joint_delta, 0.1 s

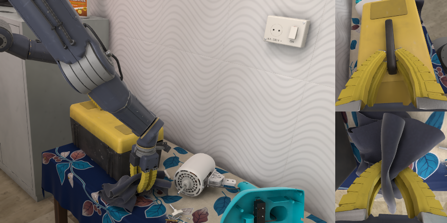R joints 30 17 -65 42 68 -57 39, 506 -230 34, 0 9 -100, -1 -100 -9, 6. L joints 17 12 -12 62 91 -86 109, 549 121 204, 10 -76 -64, -100 -8 -5, 18. Camera -18 -1025 695, 57 74 -37, 81 -58 8

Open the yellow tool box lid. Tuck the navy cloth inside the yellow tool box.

R505569476661506421618498 L449503515587474540459482
